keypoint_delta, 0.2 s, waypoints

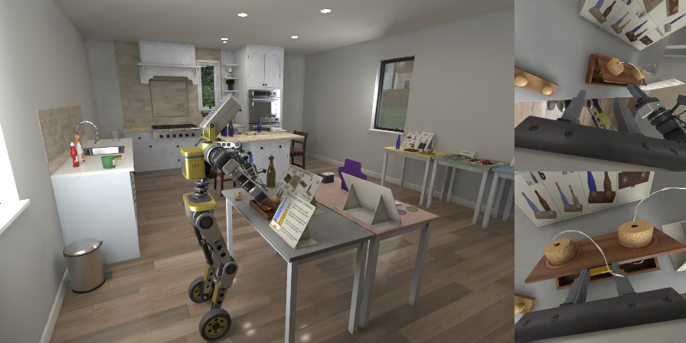R 31 625 1753, 42 89 19, 42 0 -91, 40. L -75 526 1974, 36 82 -44, 34 -55 -76, 50. Base. Camera 777, 0 26 96, 100 0 0

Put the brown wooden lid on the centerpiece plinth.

R477530489505498498502498507 L500500500
